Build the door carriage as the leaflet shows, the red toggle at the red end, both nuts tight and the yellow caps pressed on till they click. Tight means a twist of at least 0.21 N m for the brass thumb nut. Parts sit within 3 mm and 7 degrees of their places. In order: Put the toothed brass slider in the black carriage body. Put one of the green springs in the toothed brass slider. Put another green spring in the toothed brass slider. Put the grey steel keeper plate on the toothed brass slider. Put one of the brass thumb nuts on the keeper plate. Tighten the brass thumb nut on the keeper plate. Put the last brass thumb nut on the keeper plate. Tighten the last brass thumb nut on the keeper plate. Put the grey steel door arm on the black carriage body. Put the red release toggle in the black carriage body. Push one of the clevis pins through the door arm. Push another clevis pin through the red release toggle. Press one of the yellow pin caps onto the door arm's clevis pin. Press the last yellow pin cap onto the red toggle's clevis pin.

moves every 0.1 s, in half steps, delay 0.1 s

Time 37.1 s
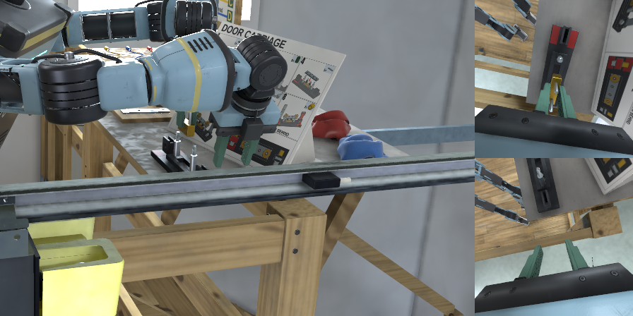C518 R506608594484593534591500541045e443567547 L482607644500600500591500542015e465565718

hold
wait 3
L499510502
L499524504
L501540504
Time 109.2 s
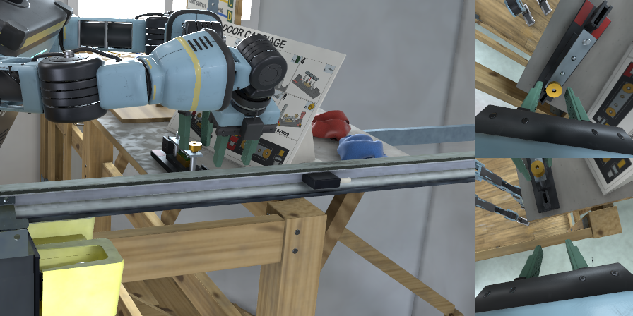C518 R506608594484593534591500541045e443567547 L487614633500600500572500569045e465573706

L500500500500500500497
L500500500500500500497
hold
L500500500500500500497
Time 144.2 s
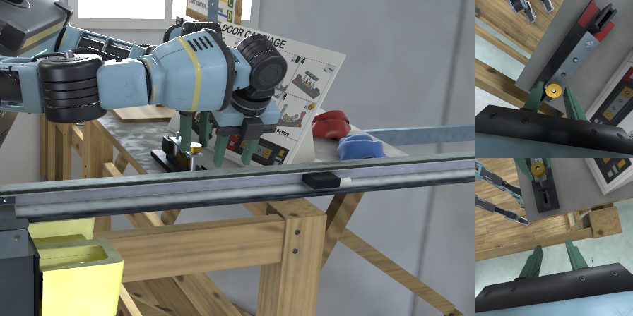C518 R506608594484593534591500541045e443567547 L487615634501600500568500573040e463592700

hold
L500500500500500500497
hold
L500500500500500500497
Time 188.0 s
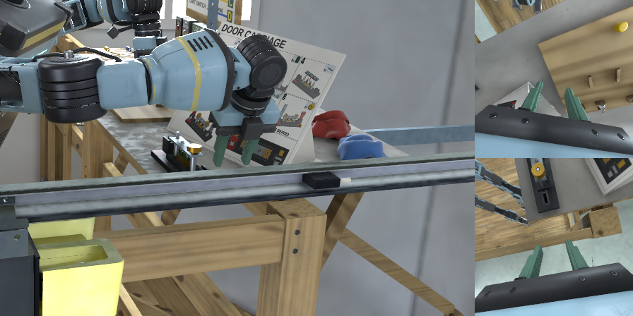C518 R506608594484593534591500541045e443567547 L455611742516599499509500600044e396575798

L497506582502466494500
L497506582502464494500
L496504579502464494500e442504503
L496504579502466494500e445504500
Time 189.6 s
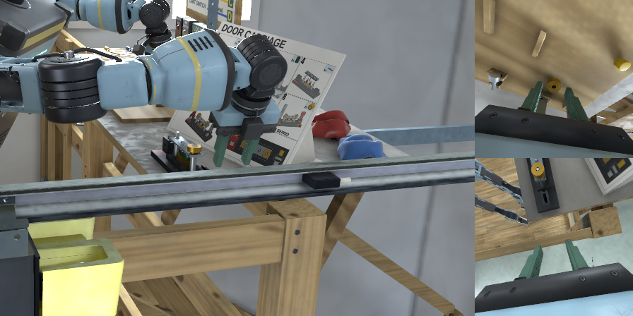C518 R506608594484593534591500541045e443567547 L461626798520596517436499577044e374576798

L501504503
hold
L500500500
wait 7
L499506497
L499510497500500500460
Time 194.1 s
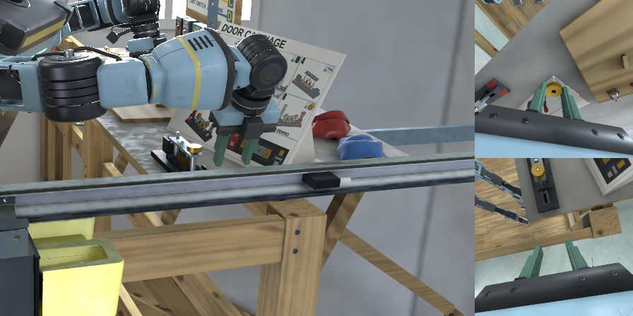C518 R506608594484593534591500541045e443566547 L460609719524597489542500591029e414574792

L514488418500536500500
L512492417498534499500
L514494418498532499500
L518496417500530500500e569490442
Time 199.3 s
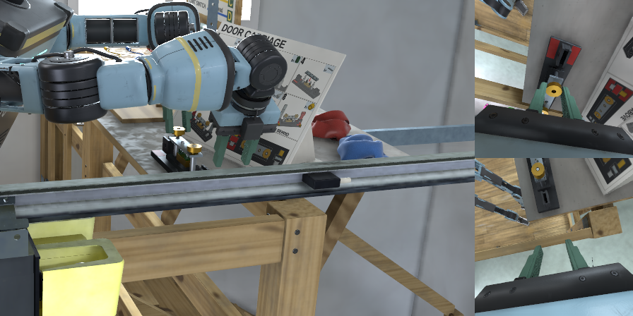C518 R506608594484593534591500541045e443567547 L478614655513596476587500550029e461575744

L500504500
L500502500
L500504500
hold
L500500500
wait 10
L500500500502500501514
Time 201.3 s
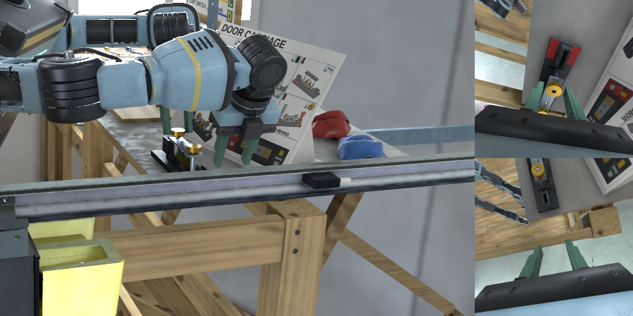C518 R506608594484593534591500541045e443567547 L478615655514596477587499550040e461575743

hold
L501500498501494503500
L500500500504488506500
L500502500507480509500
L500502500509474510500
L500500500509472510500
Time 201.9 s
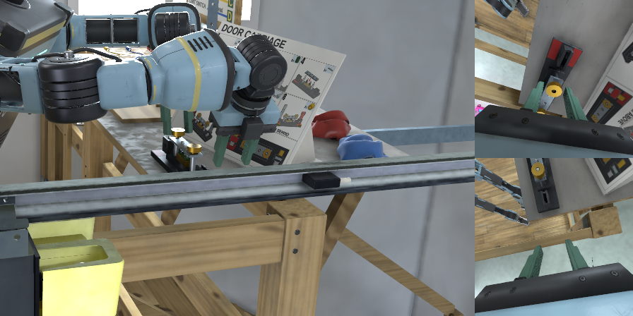C518 R506608594484593534591500541045e443567547 L478615655511598483581501559040e462574739

L500500500511470510500
L500500500511468512500
L500500500511468512500
L497500501511472510500
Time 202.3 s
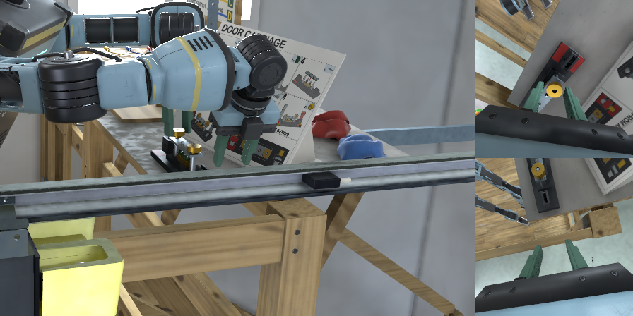C518 R506608594484593534591500541045e443567547 L478615655507599491567502574040e463573735

L497500501510478508500
L500500500506484506500
L500500500504488506500
hold
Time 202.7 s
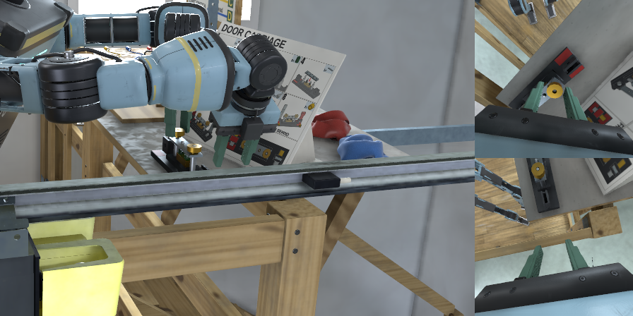C518 R506608594484593534591500541045e443567547 L477615655501600499553501585040e464572731

L500500500500498500500
hold
hold
L500500500500482500500
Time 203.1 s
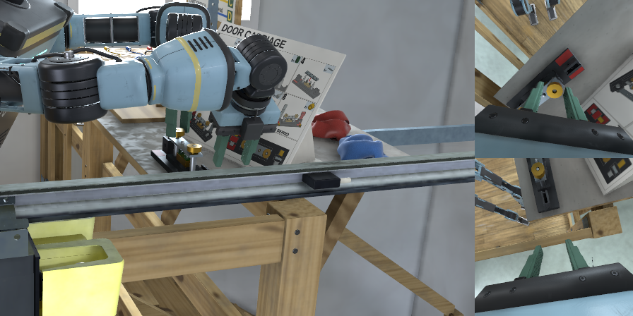C518 R506608594484593534591500541045e443567547 L477615655500600499551501586040e464572731

L500500500500462500500e499494502
L500500500500440500500
L500500500500424500500
L500502500500418500500e499490497
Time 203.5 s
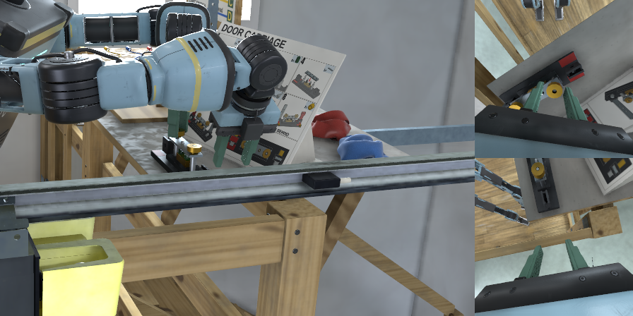C518 R506608594484593534591500541045e443567547 L478615655500600499527501596040e464571731

L500502500499418502500
L500500500499416502500
L499502502502414501500
L500498500502416501500e499490502
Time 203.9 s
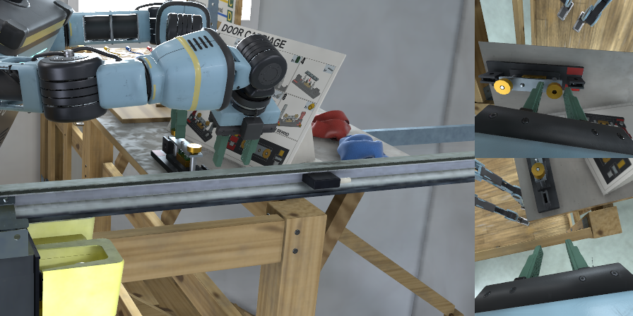C518 R506608594484593534591500541045e443567547 L478615655500600499466500594040e464570731

L501498498500420500500
L500500500500434500500
L500498500500452500500
L500502500500474500500
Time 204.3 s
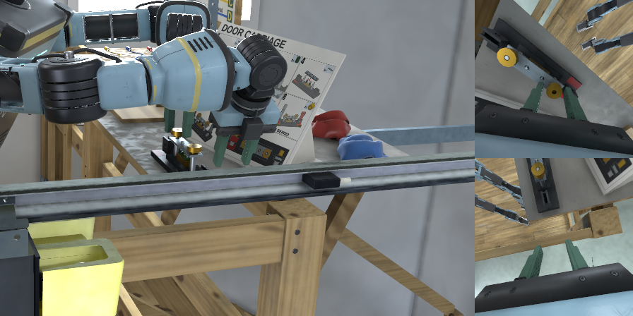C518 R506608594484593534591500541045e443567547 L478615655500600500420500561040e464568731

hold
hold
L500500500500500500500
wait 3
L500498500
L499496502500500500497
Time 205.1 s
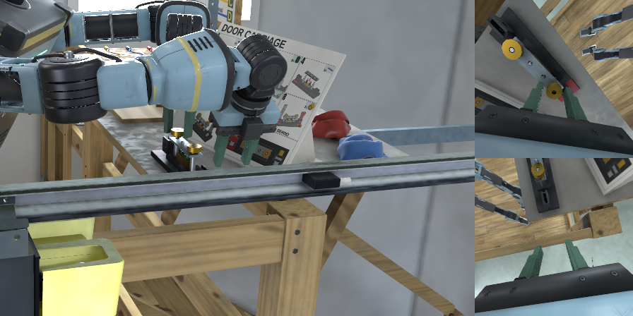C518 R506608594484593534591500541045e443567547 L478615655500600500414500551040e464568731

hold
L500498500500500500497
hold
L500500500500500500497
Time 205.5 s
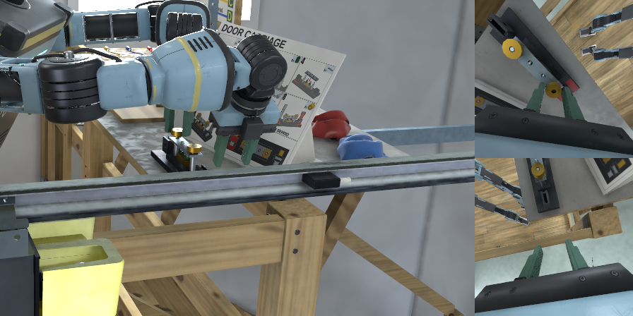C518 R506608594484593534591500541045e443567547 L478615656500600500414500551034e464568731

hold
L502500501500500500497
hold
L500500500500500500497
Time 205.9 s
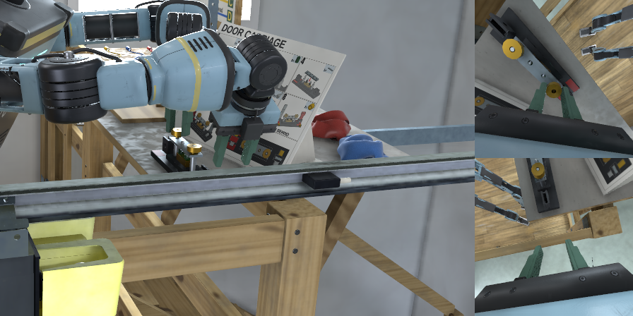C518 R506608594484593534591500541045e443567547 L478615656500600500414500551029e464568731

hold
L500500500500500500497
L500500500500500500497
L502500501500500500497
L502500501500500500497
L502500501500500500497
L500500500500504500497
L500502500500520500497
L500502500500542500497
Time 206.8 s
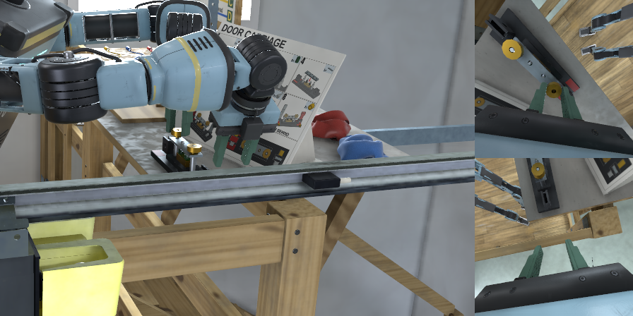C518 R506608594484593534591500541045e443567547 L478615656500600500415500553028e464568731

L502504501500562500497
L502504501500574500497
L502502501498578499500
L502502501498580499500
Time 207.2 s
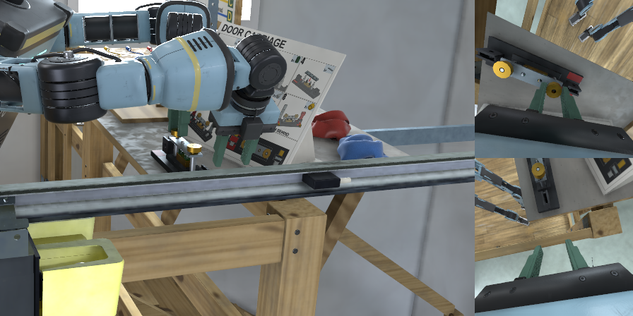C518 R506608594484593534591500541045e443567547 L478615655500600500448500586028e464570731

L502502501500582500500
L503502499501580498500
L503502499499580497500
L503502499498580499500
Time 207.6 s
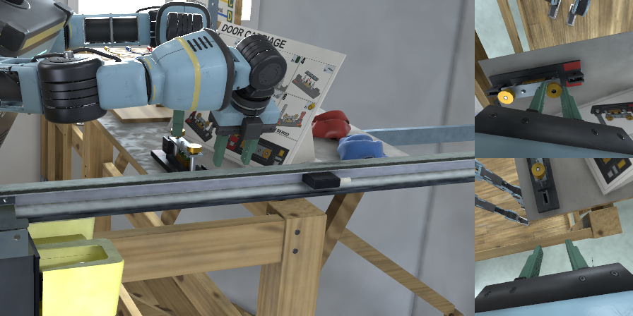C518 R506608594484593534591500541045e443567547 L477615655500600500513500599028e464572731

L503502499500580500500
L501502498500582500500
L501504498498582499500
L501502498498580499500
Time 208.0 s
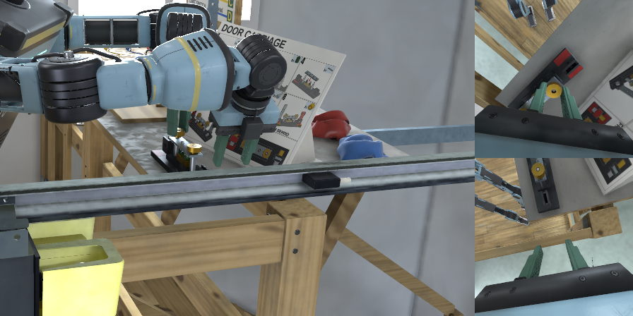C518 R506608594484593534591500541045e443567547 L477615656500600500561500579028e464573730

L501502498500580500500
L501502498500580500500
L501502498498580499500
L501502498498580499500
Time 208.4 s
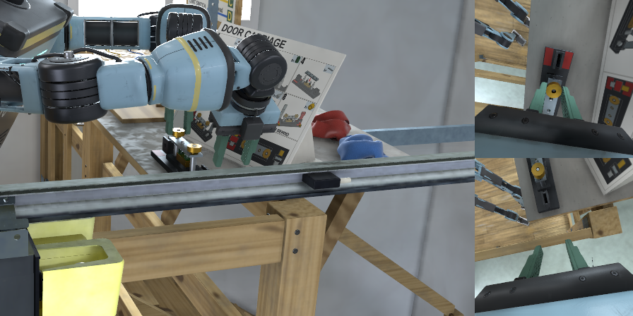C518 R506608594484593534591500541045e443567547 L477615656500600500595500531028e464575730

L501502498500582500500
L501502498500580500500
L501502498498580499500
L501502498498580499500
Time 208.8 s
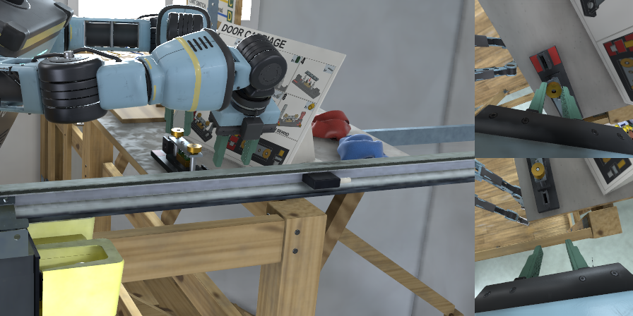C518 R506608594484593534591500541045e443567547 L477615656499600499594500465028e464577730

L501502498498582499500
L501502498498582499500
L501502498498580499500
L501502498499580497500
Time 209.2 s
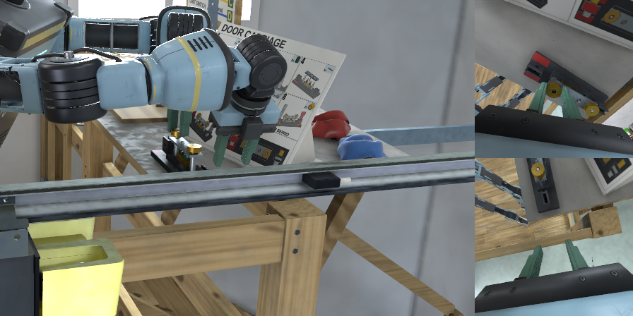C518 R506608594484593534591500541045e443567547 L477615656499600499563500423028e464578730

L501502498499580497500
L501502498498580499500
L500502500500580500500
L500502500500580500500
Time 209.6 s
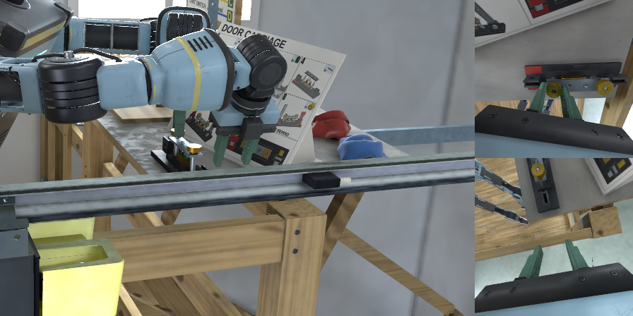C518 R506608594484593534591500541045e443567547 L478615656499600500502500400028e465579729

L500502500498580499497
L500502500498580499497
L500502500500580500500
L500502500500580500500
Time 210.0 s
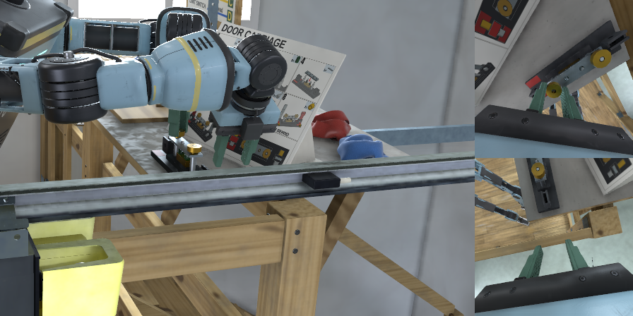C518 R506608594484593534591500541045e443567547 L478615656500600500452499412028e465580729

L500502500500574500500
L500502500500562500500
L500502500500542500497
L500502500500520500497
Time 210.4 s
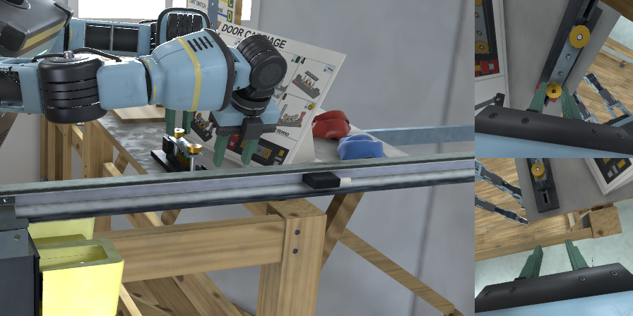C518 R506608594484593534591500541045e443567547 L478615656499600500415499447028e465580729

L500502500500506500497
L500502500500500500497
L500502500500498500497
L500502500500498500514
L500502500500498500510
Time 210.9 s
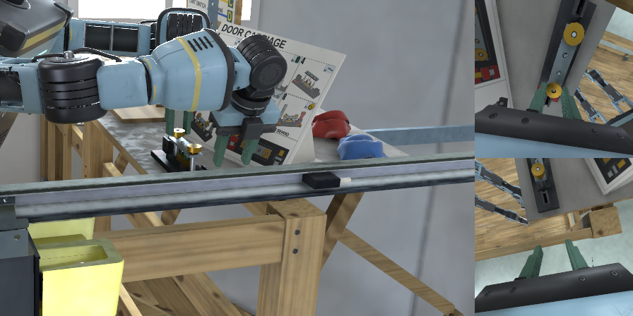C518 R506608594484593534591500541045e443567547 L478615656499600500413499451028e465580729

hold
hold
hold
hold
L500500500500480500500e499476508
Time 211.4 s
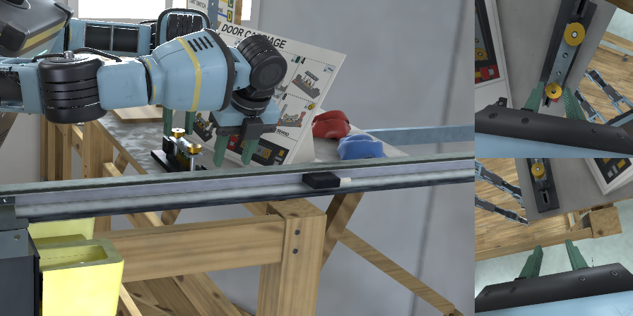C518 R506608594484593534591500541045e443567547 L478615656499600500413499451038e465580729

L500500500500456500500e498452512
L500500500500430500500e497454509
L498500499500410500500
L498500499500400500500
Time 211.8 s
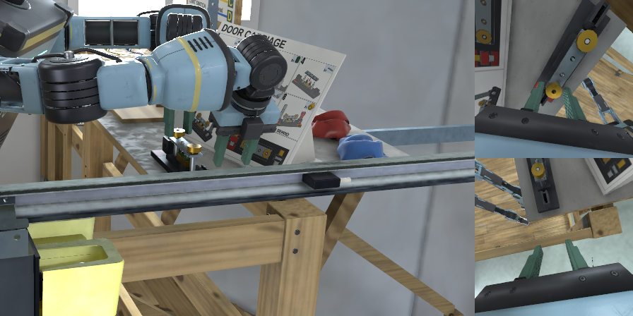C518 R506608594484593534591500541045e443567547 L478615656500600500438500421038e464573731

L500502500499400502500e500494500
L500500500499400502500
L500498500500398500500
L500498500500400500500e499492502
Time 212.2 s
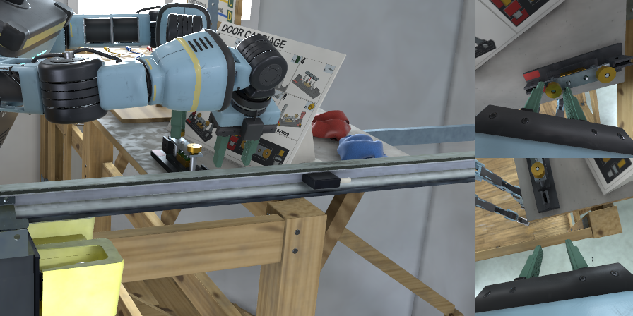C518 R506608594484593534591500541045e443567547 L477615656499600499499499400038e464572731

L502500501502400501500
L502500501502400501500
L500500500500398500500e499494502
L500500500500400500500
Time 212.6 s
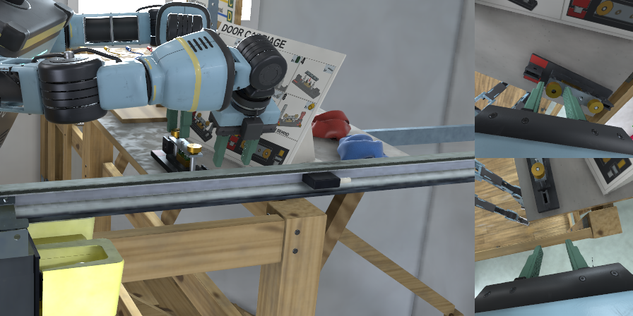C518 R506608594484593534591500541045e443567547 L477615656500600500567500426038e464571731

L500500500499400502500e498488499
L500500500500400500500
L500500500500398500500
L500502500499400502500
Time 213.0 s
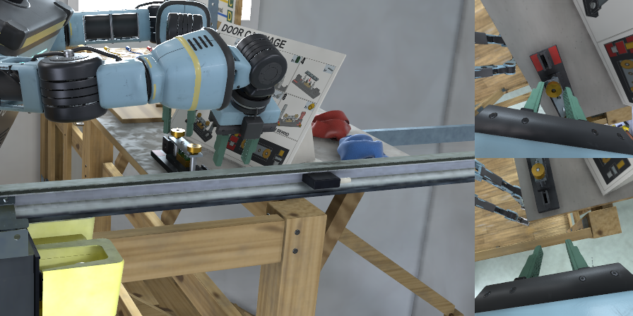C518 R506607594485593535591500541045e443566547 L477615655500600499600500492038e464568731

L500498500500400500500e499492502
L500500500500400500500
L500500500499400502500e499486497
L500498500499398502500
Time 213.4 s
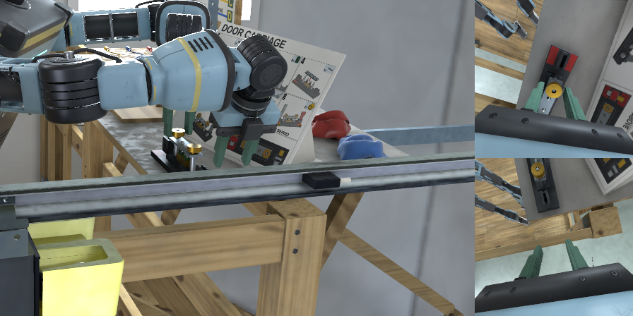C518 R506608594484593534591500541045e443567547 L477615655500600499573500568038e463567731

L500500500500400500500
L500502500502400501500
L500502500502400501500e499488497
L500502500500398500500
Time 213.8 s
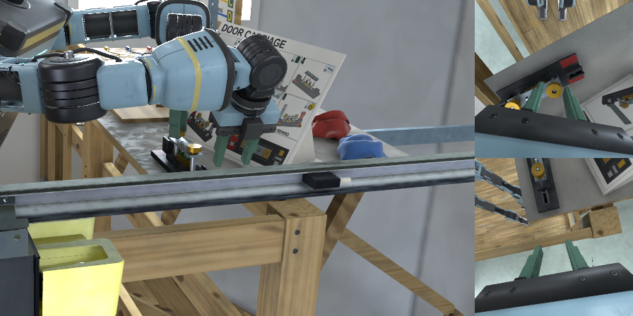C518 R506608594484593534591500541045e443567547 L478615655500600500516500599038e463566731

L500500500500400500500
L500498500499400502500
L500500500500404500500e497486503
L500500500500420500500
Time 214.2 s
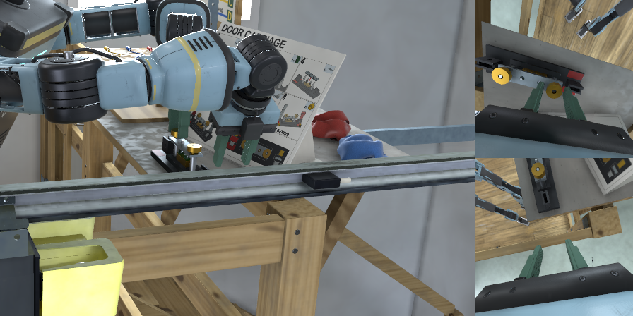C518 R506608594484593534591500541045e443567547 L478615655500600500445500583038e463564731

L500498500500442500500
L500500500500468500500
hold
hold
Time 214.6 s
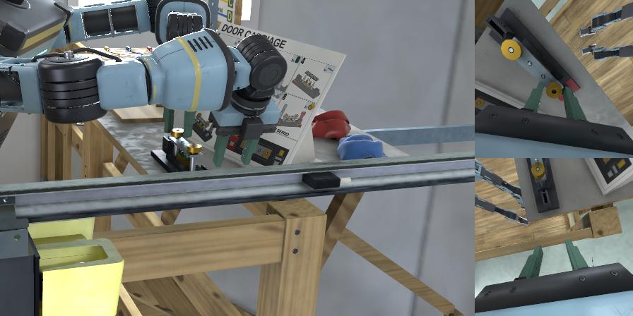C518 R506608594484593534591500541045e443567547 L478615656500600500414500551038e463562731

hold
L500500500500500500497
L500500500500500500497
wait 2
L500500500500500500497
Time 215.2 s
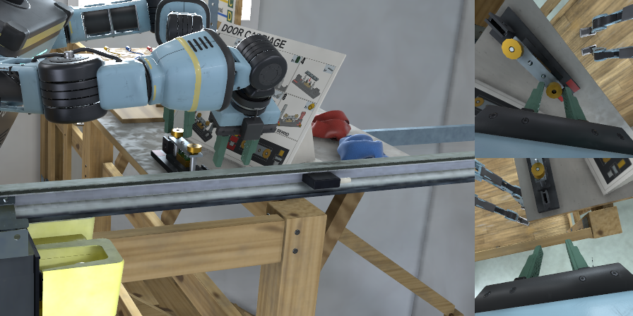C518 R506608594484593534591500541045e443567547 L478615656500600500414500551035e463562731

L500500500500500500497
L500500500500500500497
L500500500500500500497
L500500500500500500497
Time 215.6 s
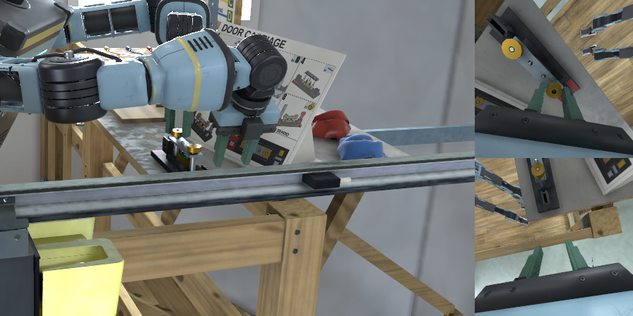C518 R506608594484593534591500541045e443567547 L478615656500600500414500551030e463562731

L500500500500500500497
hold
L500500500500500500497
L500500500500500500497
L500500500500500500497
L500500500500500500497
L500500500500500500497
L500500500500500500497
L500500500500512500497
L500500500500530500497
L500500500500556500497
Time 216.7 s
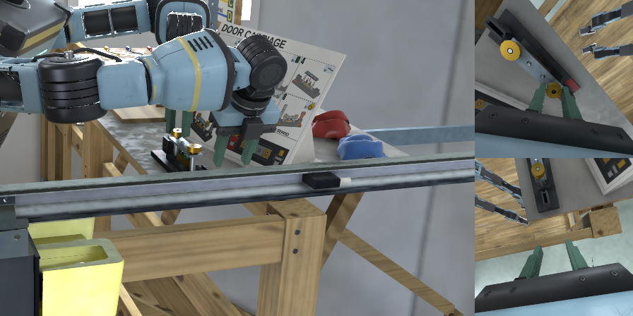C518 R506608594484593534591500541045e443567547 L478615656500600500417500556029e463562731

L500500500500582500500e501508503
L500500500498596499500
L500500500498600499500e501510503
L500500500500600500500
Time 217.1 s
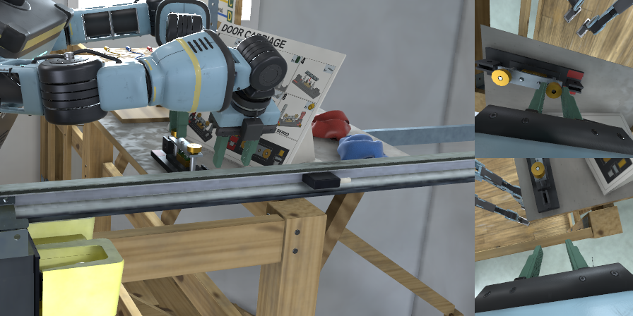C518 R506608594484593534591500541045e443567547 L478615655500600500473500596029e463564732

L500500500500600500500
L500500500500600500500e501504498
L500500500500600500497
L500500500498602499497
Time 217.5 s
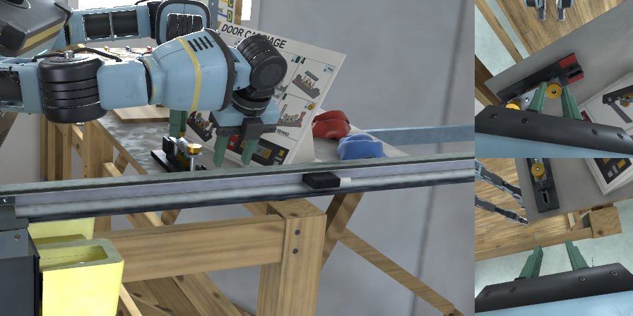C518 R506608594484593534591500541045e443567547 L477615655500600500537500593029e463566731

L501500498498602499500
L500500500500600500500e501508503
L500500500500600500500
L500500500500600500497
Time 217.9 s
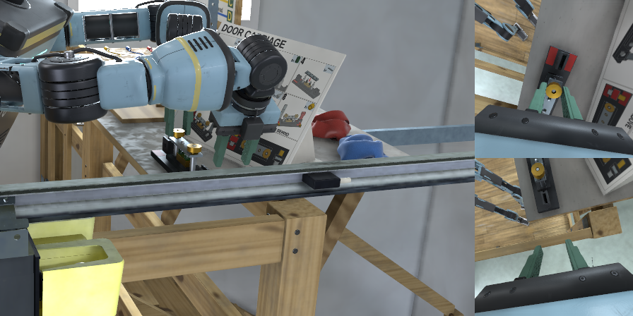C518 R506608594484593534591500541045e443567547 L477615656500600499590500543029e464568731

L500500500498602499497e500504500
L500500500498602499497
L501500498500600500500
L501500498501600498500
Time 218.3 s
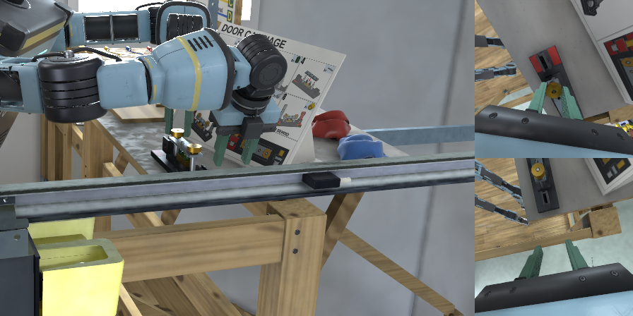C518 R506608594484593534591500541045e443567547 L477615656499600499595500470029e464569731

L500502500498600499500e501504498
L500502500498600499500
L500500500500600500500
L500500500501602498500
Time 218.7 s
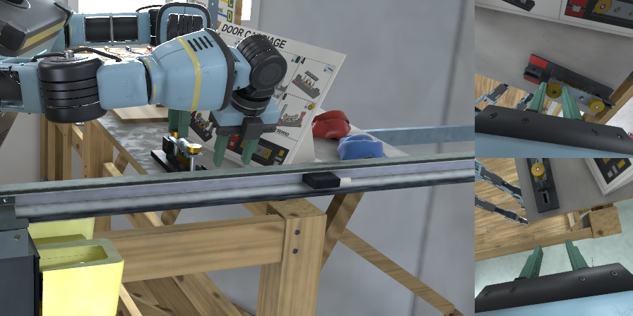C518 R506608594484593534591500541045e443567547 L477615656499600499550500413029e464571731

L501500498498602499497e500502500
L501500498500600500497
L500500500500600500497
L500500500498602499497
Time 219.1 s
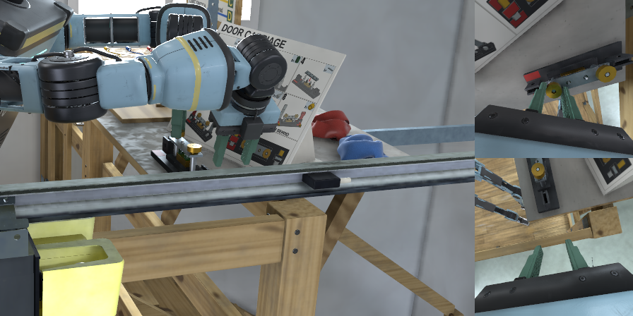C518 R506608594484593534591500541045e443567547 L478615656499600500478500403029e464572731

L501500498498602499497e500500500
L501500498498590499500
L502500501498568499497
L502500501500544500497
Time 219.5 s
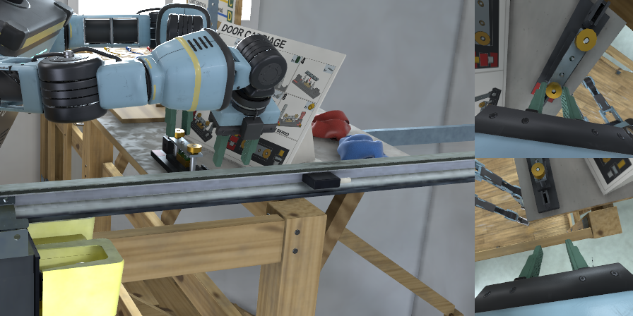C518 R506608594484593534591500541045e443567547 L478615656499600500421499439029e464573731

L502500501500520500497
L502500501500504500497
L502500501500498500497
L502500501500498500497
L502500501500500500509
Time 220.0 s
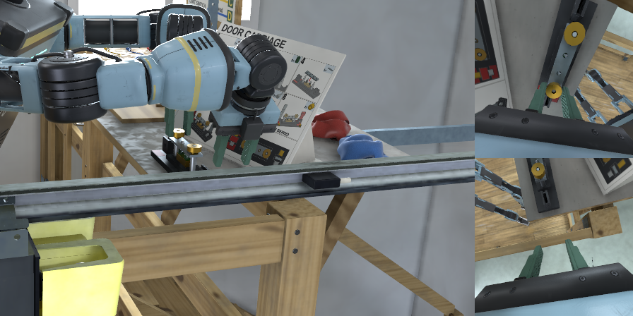C518 R506608594484593534591500541045e443567547 L478615656499600500413499451029e464573731

hold
hold
hold
hold
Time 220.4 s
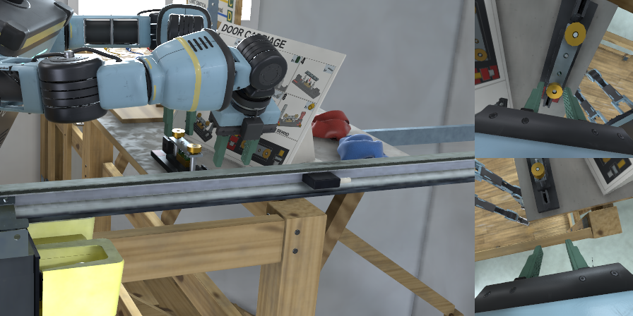C518 R506608594484593534591500541045e443567547 L478615656499600500413499451038e464573731

hold
L500502500500478500500
L498502499500454500500
L498500499500430500500
L500500500500410500500e499492502
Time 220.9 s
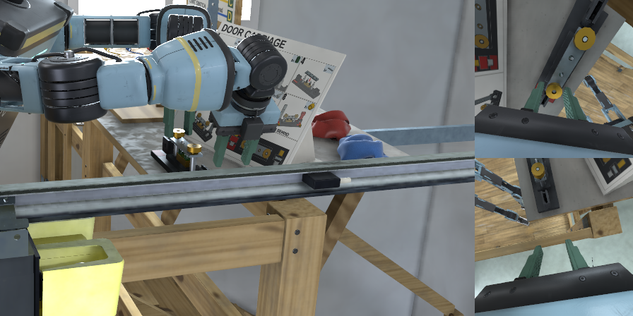C518 R506608594484593534591500541045e443567547 L478616656499600500426499433038e464574731

L500500500500402500500
L500500500500400500500
L500500500500400500500e500494500
L500500500502398501500
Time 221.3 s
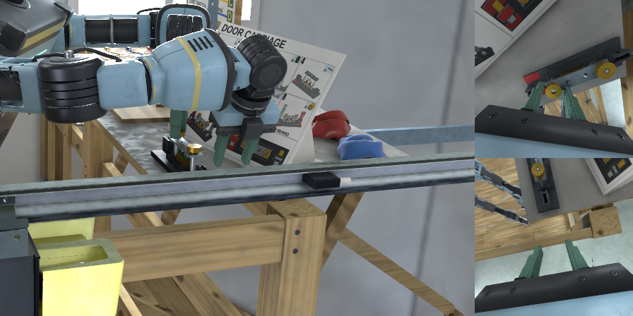C518 R506608594484593534591500541045e443567547 L478616656500600499489499401038e464573731

L500500500502398501500
L500500500500400500500e499494502
L500500500500400500500
L500500500500400500500e499492504
